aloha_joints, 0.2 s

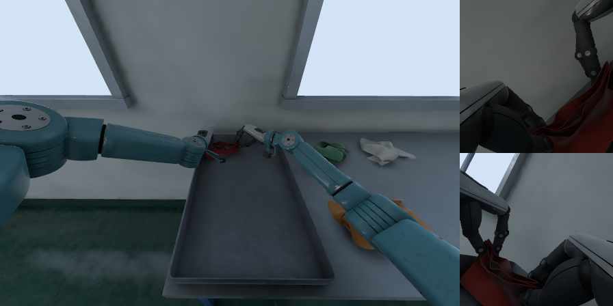R joints 68 18 -45 63 89 -32 -26, 718 -31 83, 25 60 -76, 69 44 57, 1, tips 16 35 125, 22 51 126, 5 51 125. L joints 112 19 -123 88 16 -55 113, 715 81 84, 53 -4 -85, -85 5 -53, 0, tips 16 -36 126, 22 -51 126, 7 -51 126. Torso joints 202. Base. Head 0 40. Camera 200 0 464, 77 0 -64, 0 -100 0
[1.951, 0.331, -2.152, 1.544, 0.286, -0.957, 1.968, 0.00, 0.016, -0.036, 0.126, 0.022, -0.051, 0.126, 0.007, -0.051, 0.126, 1.179, 0.318, -0.792, 1.105, 1.545, -0.564, -0.450, 0.01, 0.016, 0.035, 0.125, 0.022, 0.051, 0.126, 0.005, 0.051, 0.125, 0.202, 0.000, 0.000, 0.000, 0.000, 0.699]

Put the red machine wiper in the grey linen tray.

[1.915, 0.333, -2.153, 1.579, 0.238, -1.018, 1.996, 0.00, 0.019, -0.070, 0.110, 0.019, -0.030, 0.115, 0.005, -0.040, 0.120, 1.117, 0.336, -0.784, 1.161, 1.542, -0.527, -0.471, 0.00, 0.019, 0.068, 0.110, 0.018, 0.030, 0.116, 0.005, 0.042, 0.120, 0.202, 0.000, 0.000, 0.000, 0.000, 0.699]
